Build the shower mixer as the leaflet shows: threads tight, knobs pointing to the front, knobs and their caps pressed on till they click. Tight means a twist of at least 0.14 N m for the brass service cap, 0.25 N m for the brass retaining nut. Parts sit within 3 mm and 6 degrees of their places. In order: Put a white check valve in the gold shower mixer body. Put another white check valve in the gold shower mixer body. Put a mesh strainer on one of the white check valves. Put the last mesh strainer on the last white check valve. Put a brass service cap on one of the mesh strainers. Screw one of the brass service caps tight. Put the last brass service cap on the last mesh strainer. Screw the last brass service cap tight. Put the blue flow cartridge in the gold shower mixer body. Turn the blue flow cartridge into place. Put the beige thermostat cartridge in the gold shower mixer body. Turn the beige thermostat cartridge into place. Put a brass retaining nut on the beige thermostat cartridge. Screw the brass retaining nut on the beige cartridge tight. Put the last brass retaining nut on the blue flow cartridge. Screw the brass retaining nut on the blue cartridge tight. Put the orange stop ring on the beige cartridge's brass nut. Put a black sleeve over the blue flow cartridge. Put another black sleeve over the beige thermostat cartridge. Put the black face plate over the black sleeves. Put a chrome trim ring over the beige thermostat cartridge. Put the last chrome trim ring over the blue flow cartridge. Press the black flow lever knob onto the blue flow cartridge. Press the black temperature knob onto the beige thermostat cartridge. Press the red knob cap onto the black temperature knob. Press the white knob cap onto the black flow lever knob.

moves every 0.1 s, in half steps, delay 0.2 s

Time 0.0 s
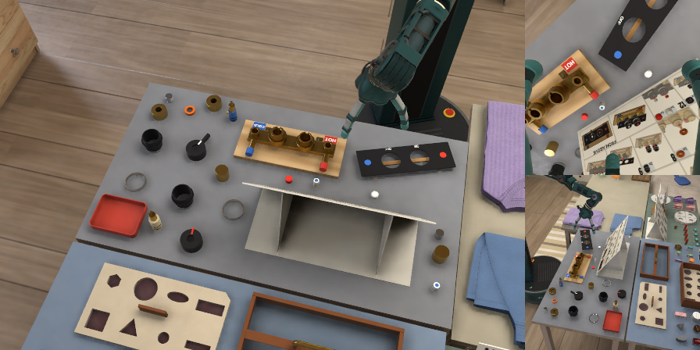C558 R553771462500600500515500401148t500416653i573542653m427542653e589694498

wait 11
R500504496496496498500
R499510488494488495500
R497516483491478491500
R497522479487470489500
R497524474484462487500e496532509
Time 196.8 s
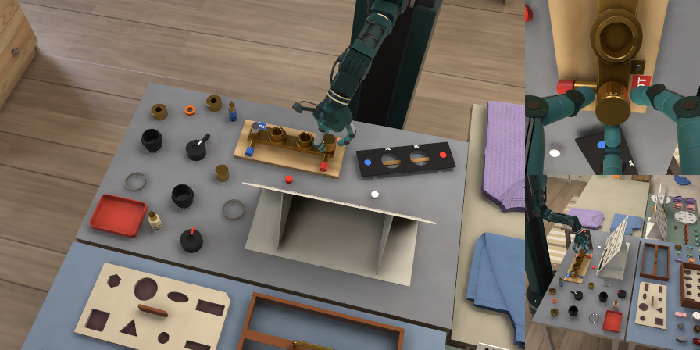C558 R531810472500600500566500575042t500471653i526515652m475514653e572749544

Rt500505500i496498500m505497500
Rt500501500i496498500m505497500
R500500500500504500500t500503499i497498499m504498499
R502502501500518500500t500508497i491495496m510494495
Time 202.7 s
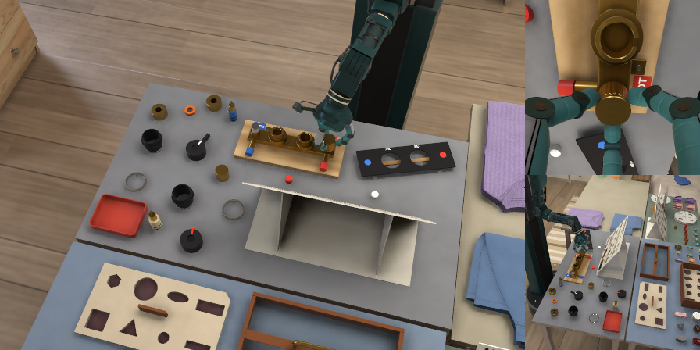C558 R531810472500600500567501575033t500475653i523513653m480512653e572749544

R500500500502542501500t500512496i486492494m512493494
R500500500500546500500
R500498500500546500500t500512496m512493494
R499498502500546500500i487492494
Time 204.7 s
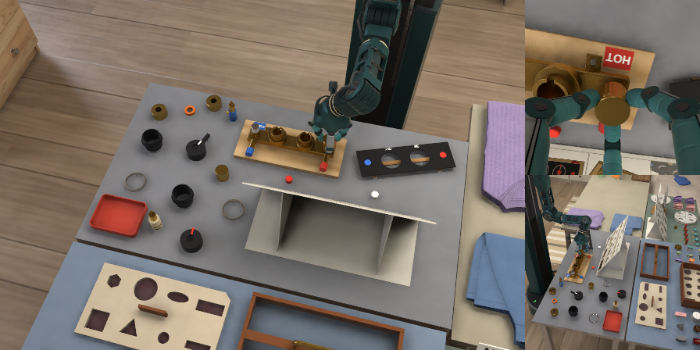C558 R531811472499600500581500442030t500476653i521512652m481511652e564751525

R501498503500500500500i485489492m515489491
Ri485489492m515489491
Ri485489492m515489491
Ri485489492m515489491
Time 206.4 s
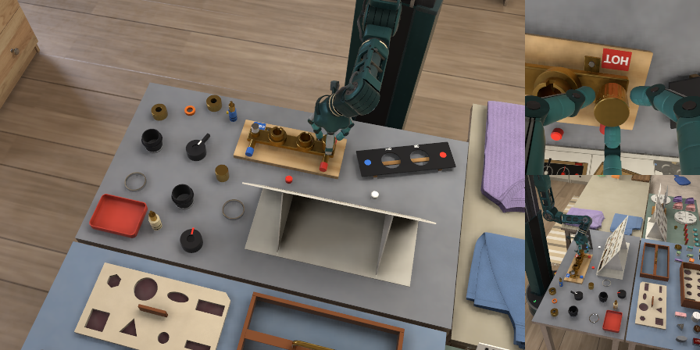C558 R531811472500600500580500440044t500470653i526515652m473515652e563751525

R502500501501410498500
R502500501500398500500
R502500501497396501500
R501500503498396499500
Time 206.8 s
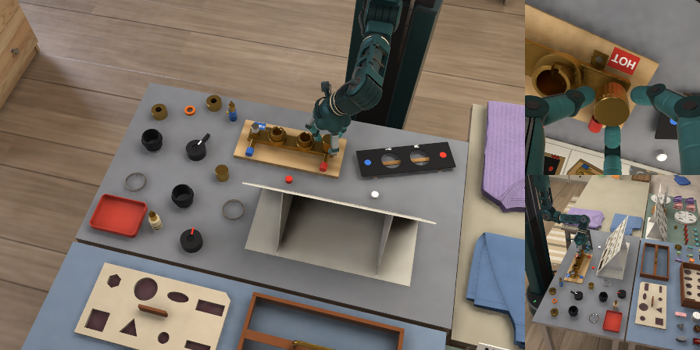C558 R531811472501600501596500472044t500470653i526515652m473515652e565751530

R499500502498400499500
R500498500498402499500
R498498499497416501500
R498498499496452503500
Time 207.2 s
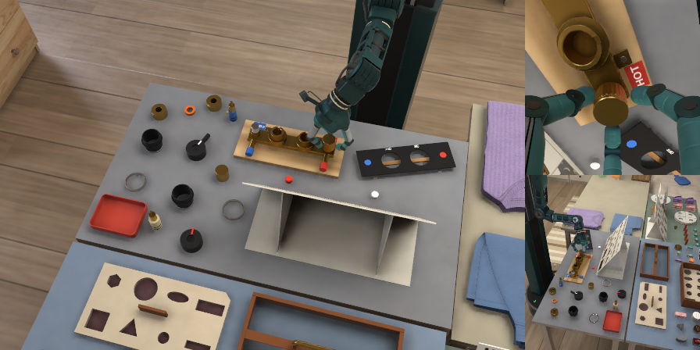C558 R531811472501600501590499544044t500470653i526515652m473515652e569750541

R498500499497484501500
hold
R500500500500500500500t500505500i497498500m503498500
Rt500506500i496498500m504498500
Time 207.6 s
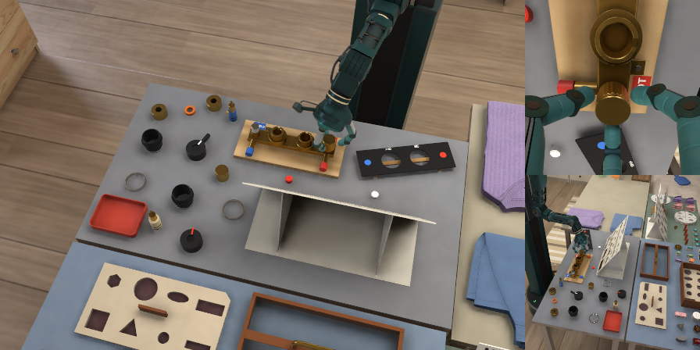C558 R531810472500600500566500575044t500470653i526515652m473515652e572749544

Rt500506500i496498500m504498500
Rt500506500i496498500m504498500
Rt500501499i496497500m504498500
Rt500500499i500500499m504498500
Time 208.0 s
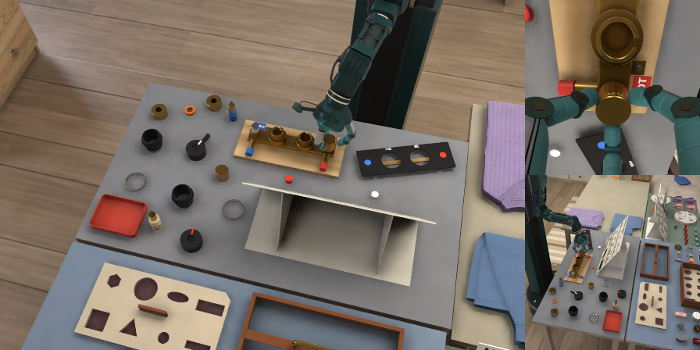C558 R531810472500600500566500575037t500475653i524514652m476514652e572749544

R500502500500506500500i500500499m504498500
R502500501500522500500t500503499i497498499m501499500
R502500501500536500500t500508498i491495497m506497497
R499500502500544500500t500509497i490494496m507496496
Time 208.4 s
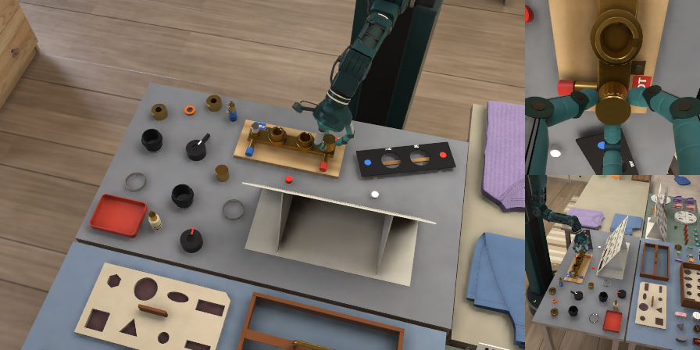C558 R531810472500600500567500574034t500475653i523513652m480512653e572749544

R499502502501546498500i492495497
R499500502500546500500t500509496i490494496m508496496
R501500503502546501500t500510496i489493496m509494496
R501500503502546501500t500511496i488493495m510494495
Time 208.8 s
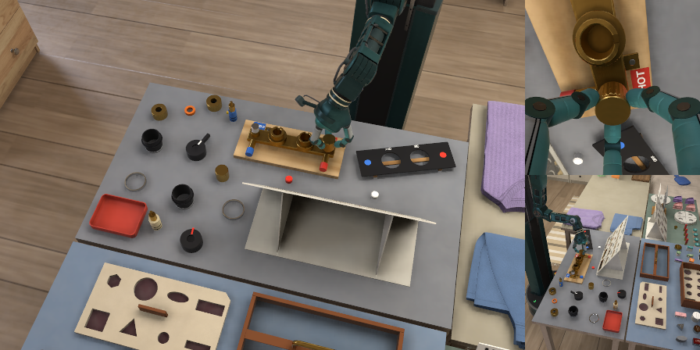C558 R531811472500600500586500552031t500476653i521512652m481511652e570750543

R501500503501546498500
R501500503501546498500t500512496i488493495m511493495
R501500503500546500500t500513495i486492494m513492494
R502500501502546501500t500515494i485491493m514491493
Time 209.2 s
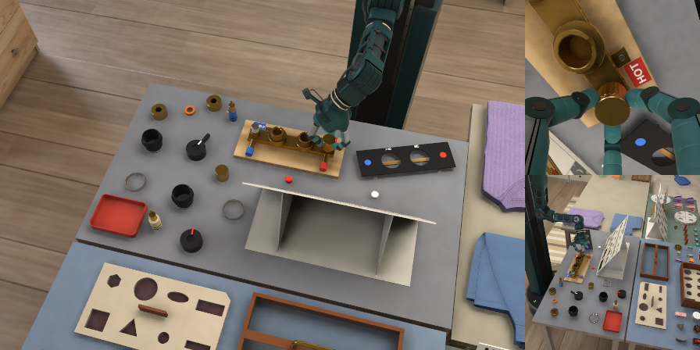C558 R531811472500600500598500521030t500476653i521512652m481511652e568750539

R502500501500544500500m515491493
R501498503501544498500i485491493m514491493
R501498503501546498500m514491493
R501500503503546499500
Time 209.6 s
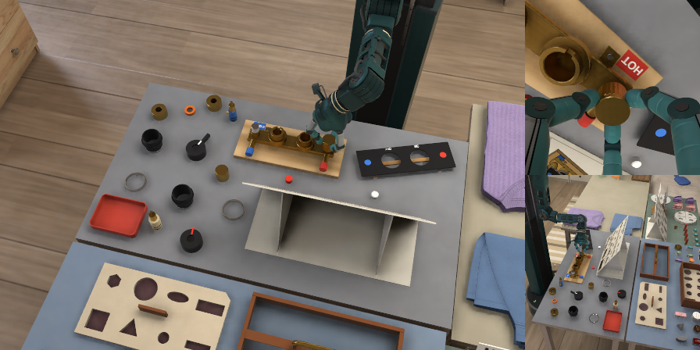C558 R531811472499600500599501488030t500476653i521512652m481511652e566751534

R504500502500546500500
R503500504500546500500
R503500504501540498500
R504500502501522498500m514490492
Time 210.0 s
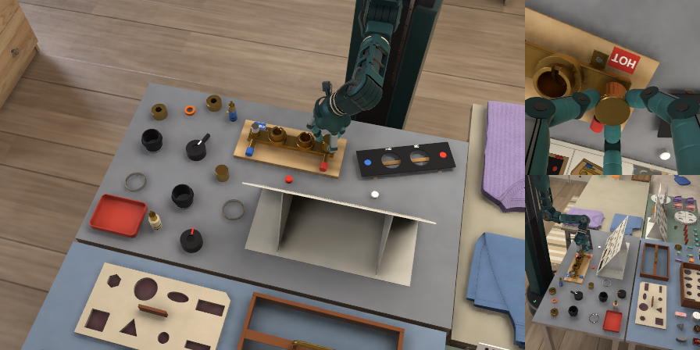C558 R531811472500600500590500456030t500476653i520512652m481511652e564751528

Rm514490492
Rm514490492
R504498502501500498500m514490493
Rm514490493
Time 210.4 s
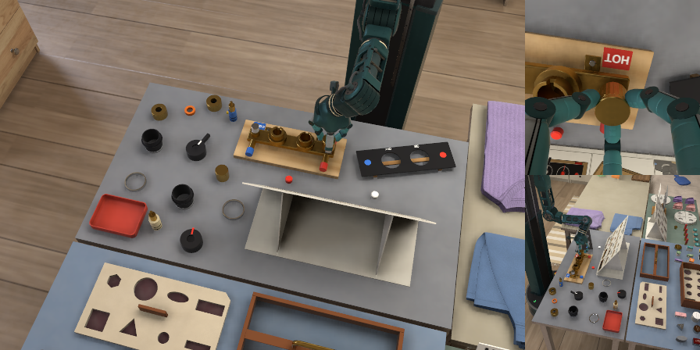C558 R531811472500600500580500440030t500476653i520512652m481511652e563751525

Rm514490492
R502500501500500500500m514490492
Rm514490492
Rm514490493
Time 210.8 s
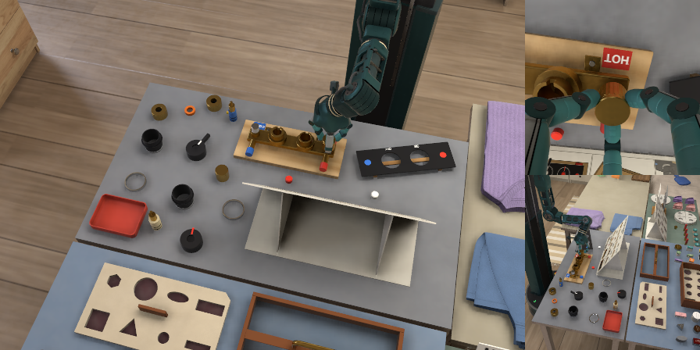C558 R531811472500600500580500440030t500476653i520512652m481511652e563751525

Rm514490493
Rt500511495i489493495m510492494
Rt500504499i496498499m504497499
Rt500499500i501500500m499500500
Rt500499500
Rt500498500i502501500m499501500
R500500500t500498500i502501500m499501500
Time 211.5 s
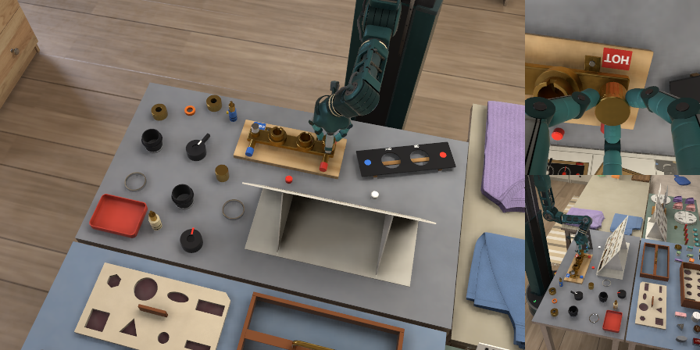C558 R531810472500600500580501440033t500475653i521512652m480512652e563751524

Rt500495500i504502500m496502500
Rm495503500
hold
Rt500500499m498501500
R501500498500492500500
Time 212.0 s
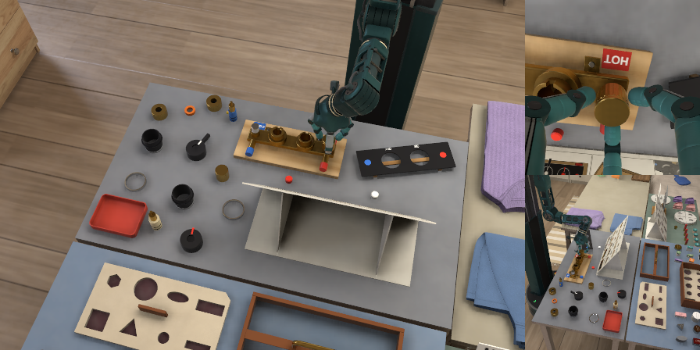C558 R531811472500600500580500440041t500470653i525514652m476514652e563751525

R501500498500458500500
R502500501500420500500
R503500504500400500500
R501498503500398500500i501500500
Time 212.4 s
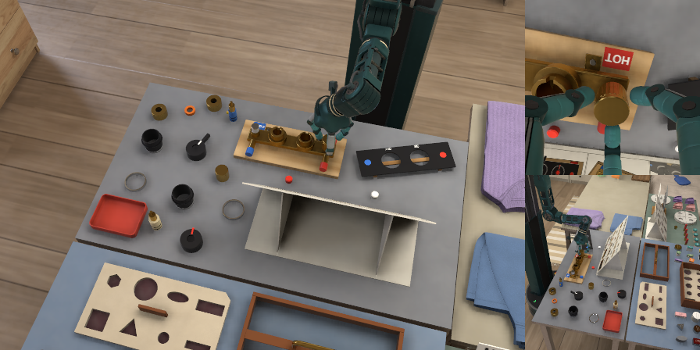C558 R531811471500600500586500450043t500470652i526515652m474515652e564751526

R501498503498396499500
R499500502498398499500
R500500500498402499500
R498500499497406501500
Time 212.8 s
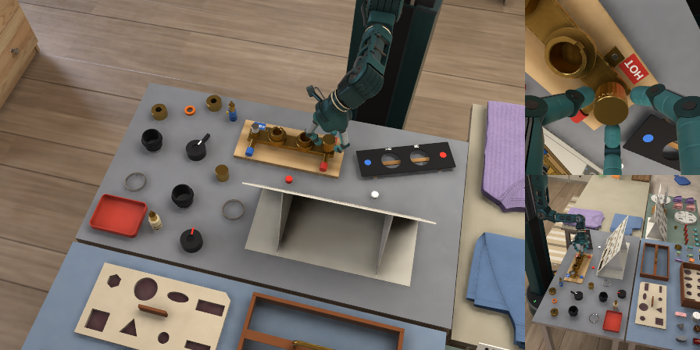C558 R531810472500600501598499520044t500470652i526515652m474515652e567751538

R498500499497436501500
R497500501497472501500
hold
R500500500i499499500m501499500
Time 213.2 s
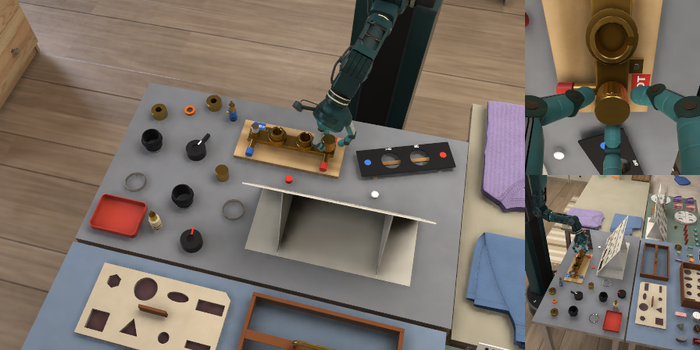C558 R531811472500600501568500573044t500470652i526515652m474515652e572749544

Rt500504500i496498500m504498500
hold
Ri496498500m504498500
Rt500504500i496498500m504498500
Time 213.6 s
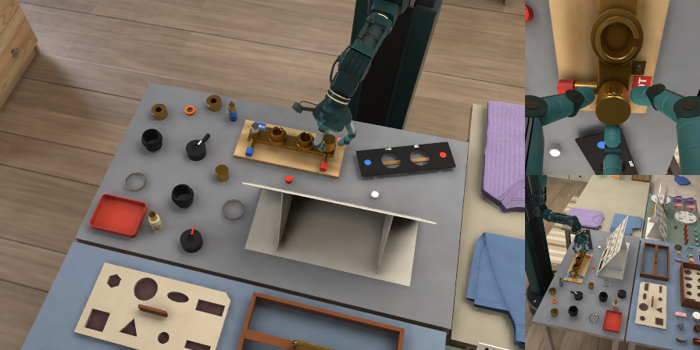C558 R531810472500600500566500575042t500471652i525515652m475514652e572749544

Ri496498500m504498500
Rt500499500i500500499m504498500
R500500500502514501500m504497500
R500500500502532501500t500504499i494497498m504498498
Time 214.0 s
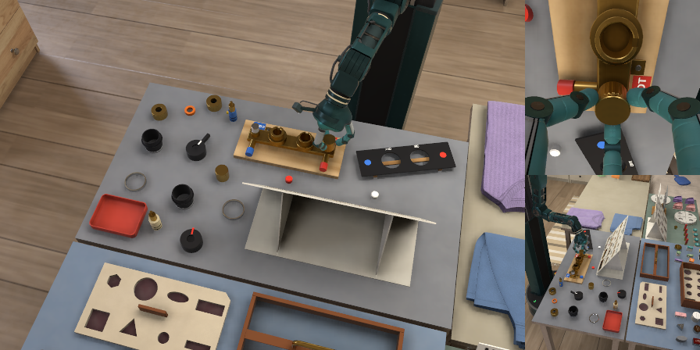C558 R531810472500600500566500575033t500475652i522513653m479512652e572749544

R500500500500544500500t500509497i489493496m509495495
R498500499500546500500t500510497i488493496m510494495
R498500499500546500500t500510496i488493495m511493494
R500500500500546500500
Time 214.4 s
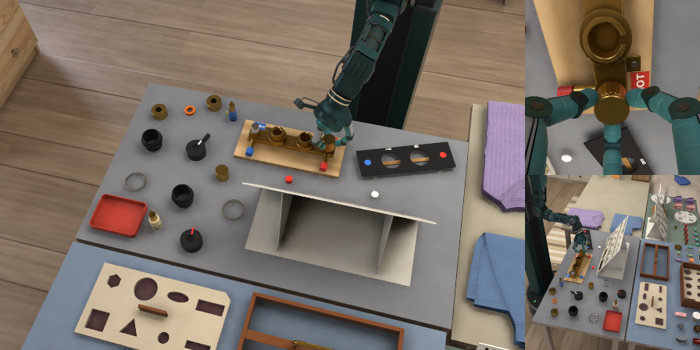C558 R531810472500600500579500561031t500475652i521512652m481511652e571750543

R500500500500546500500
R500500500500546500500t500509497
R500500500500546500500
R500498500500546500500
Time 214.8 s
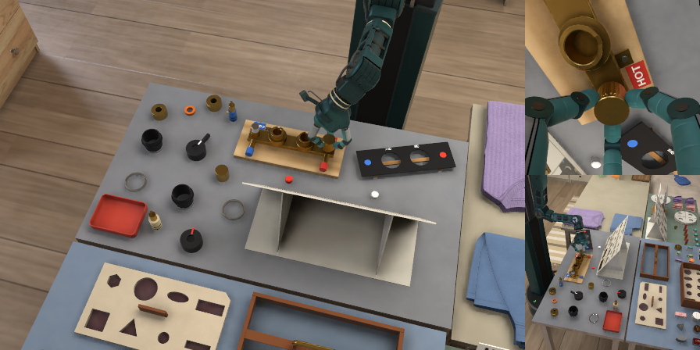C558 R531811472500600500595500532030t500475652i520512652m481511652e568750540

R502498501500546500500
R500500500503544499500
R500500500503544499500t500510496i487493495
R500498500500546500500t500512496i486493494m513492494
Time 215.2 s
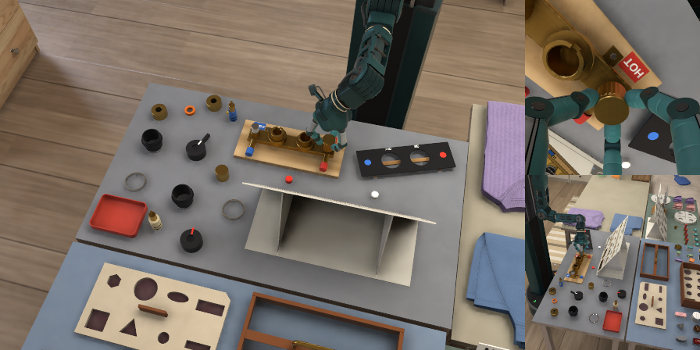C558 R531810472500600500600500499030t500475652i520512652m481511652e566751536

R499498502500546500500t500513495i484492493m515491493
R499500502500546500500t500514494i483491492m515491492
R502500501500536500500i483491492
R500500500500492500500i483491492
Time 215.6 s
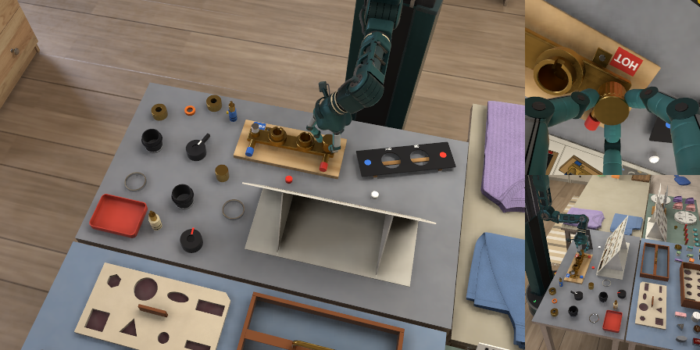C558 R531810472500600500595500468030t500476652i520512652m481511652e565751530

hold
hold
Ri483492491m515491492
Ri483492491m515491492
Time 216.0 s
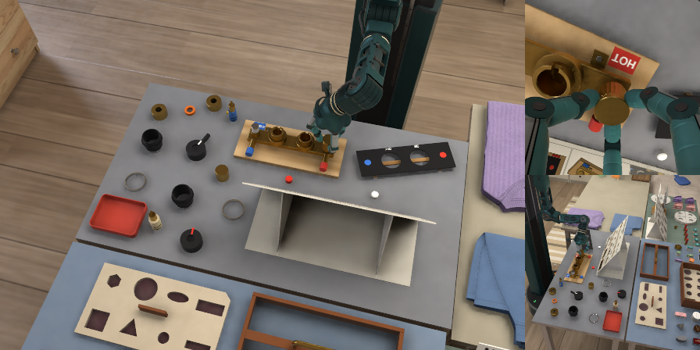C558 R531810472500600500593500464029t500476652i520512652m481511652e565751529

Ri483492492
R500498500500504500500i483492492
R500498500500510500500i483492492
R500498500500512500500t500511495i485493493m512492494
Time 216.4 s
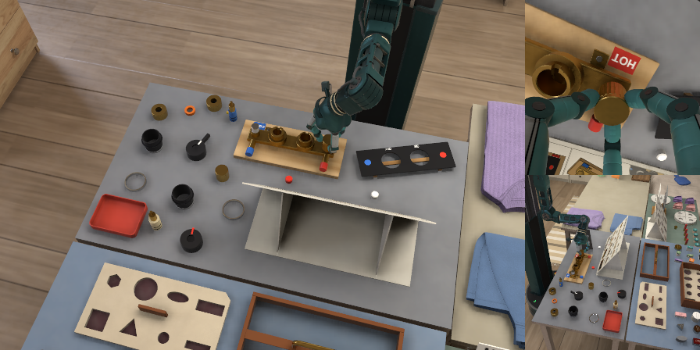C558 R531811472500600500593500463029t500476652i520511652m481511652e565751529

R502498501500512500500t500510496i487494494m511493495
Rt500511495i485494493m512492494
Rt500513495i483493492m514491493
Rt500514494i482492491m515491492
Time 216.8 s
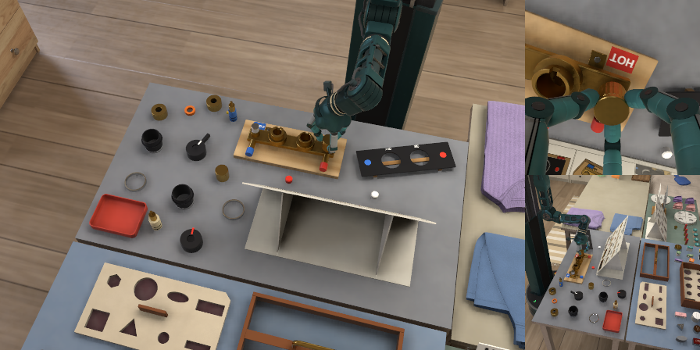C558 R531810472500600500590500457030t500475652i520512652m481511652e564751528

Ri482492492
Ri482492492
Ri482493492
Rt500510496i487494494m511493495
Rt500504499i495498499m504498499
Rt500499500i501500500m499500500
Rt500499500i501501500m499501500
R500500500t500498499i502501499m499501499
Rt500498499m498501499
Rt500495500i505503500m494503500
Rm494504500
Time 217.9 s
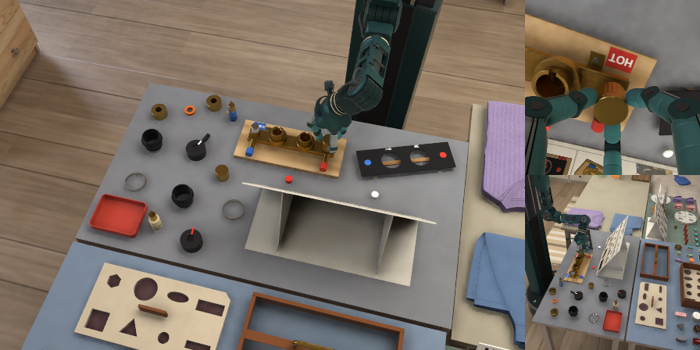C558 R531810472500600500590500456034t500473652i521512652m479512653e564751528

Rt500498501
hold
Ri501501500
hold
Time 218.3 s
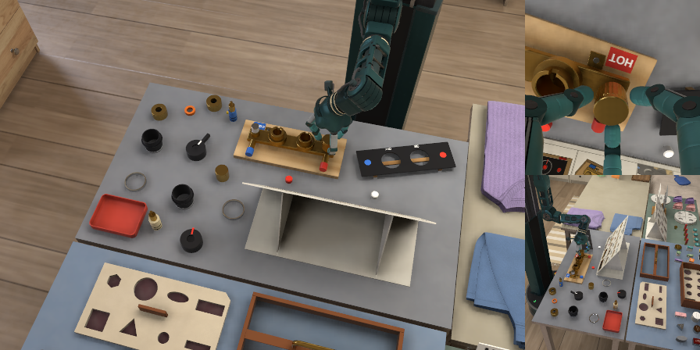C558 R531810472500600500590500456045t500469652i526515652m474515652e564751528

hold
R500488500
R499472502
R493452501
R479442496500496500500
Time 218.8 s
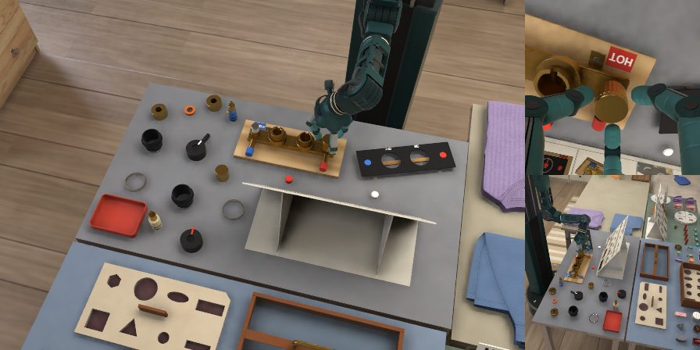C558 R531809472500600500590500455046t500469653i527516652m473516652e564751528

R450452488500488500500
R423472484500480500500
R406486482500476500500
R402492482500474500500
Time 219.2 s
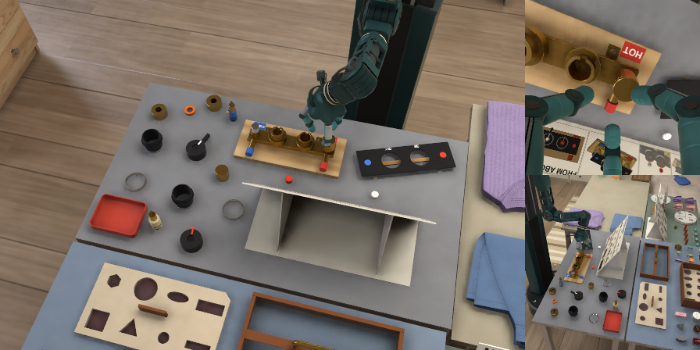C558 R524799470500600500592500461046t500469653i527516652m473516652e564751526

R402494482500472500500
R405494484501472503500
R403494483499474502500
R402494482499476502500
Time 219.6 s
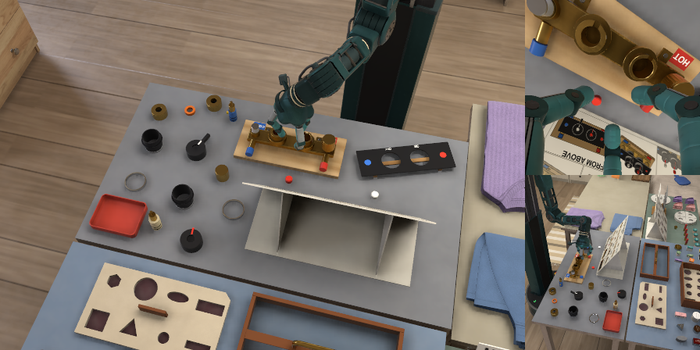C558 R504797467501600500598499479046t500469653i527516652m473516652e558750518

R402494478499482502500
R403494474499486502500
R405494471499488502500
R406496469499490502500
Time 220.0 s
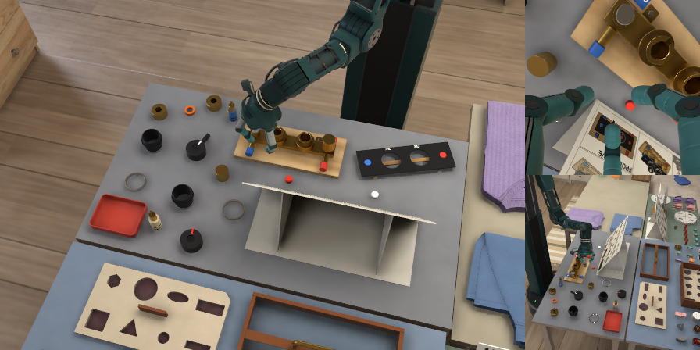C558 R484796463501600500600499494046t500469653i527516652m473516652e548747510

R410496471499490502500
R417496474499490502500
R437496482
R462498487499496502500
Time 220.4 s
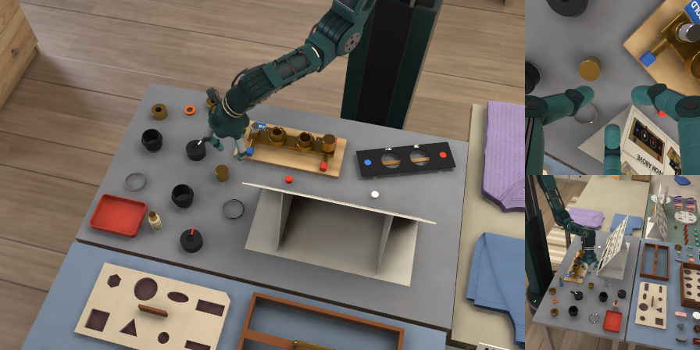C558 R465795457500600500600500501046t500469653i527516652m473516652e534740501

R483500494
R496500498
hold
R500500500
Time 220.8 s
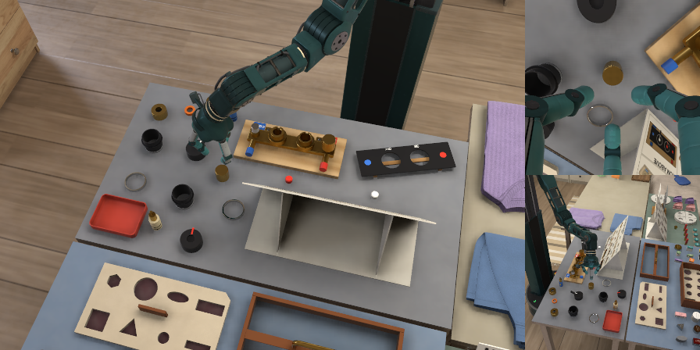C558 R457795454500600500600500504046t500469653i527516652m473516652e526735497

hold
hold
R500510500e500510500
R502526501e500526500
R502542501e500538500
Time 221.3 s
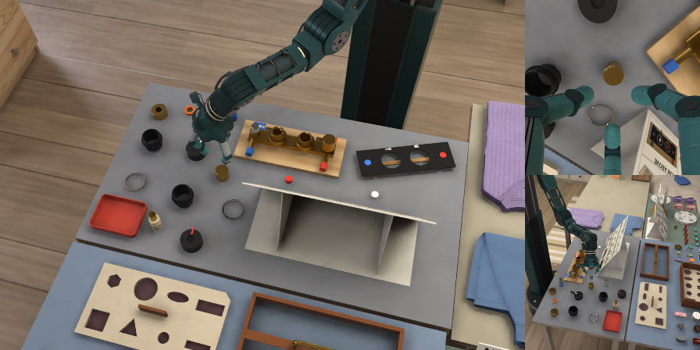C558 R457795454500600500600500504046t500469653i527516652m473516652e526735497

R500552500e498540499
R498550499e498540499
R498544499e498542499
R500538500e500544500
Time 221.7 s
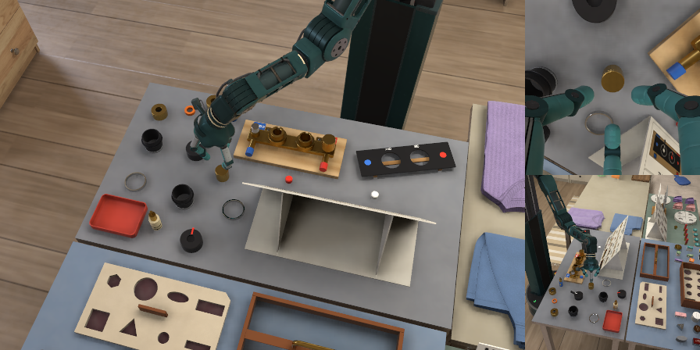C558 R457803454500600500600500504046t500469653i527516652m473516652e526741497

R502538501e500544500
R503530499e500542500
R501516498e500528500
hold
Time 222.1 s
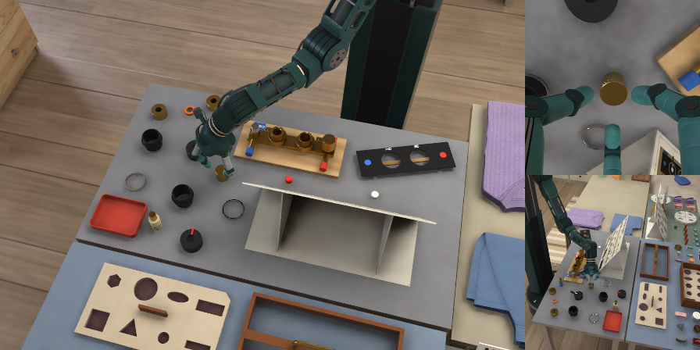C558 R457811454500600500600500504046t500469653i527516652m473516652e526750497

hold
hold
hold
R502506501
